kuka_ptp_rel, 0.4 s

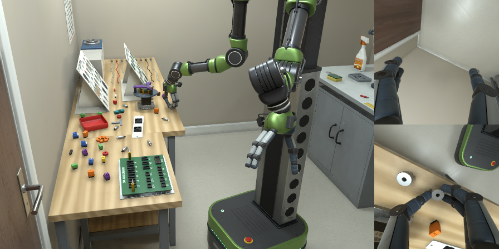R joints 45 -8 85 -21 -46 -142, 319 -492 822, -2 7 -100, -31 95 7, 17, tips 0 -17 145, 12 17 146, -12 17 146. L joints 41 37 76 -30 -114 -46, 532 686 1138, 33 34 -88, -94 6 -33, 126, tips 0 75 145, 12 -74 147, -12 -74 147. Torso joints 797. Base. Camera 1102 1327 1654, -40 -81 -43, -90 44 1

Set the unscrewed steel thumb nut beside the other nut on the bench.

R: PTP_REL {A1 -0.03, A2 0.09, A3 -0.37, A4 -0.12, A5 0.24, A6 0.18}
R: GRIP(2.6)
R: SET_index({index_x 0.0, index_y 0.4, index_z 1.0})
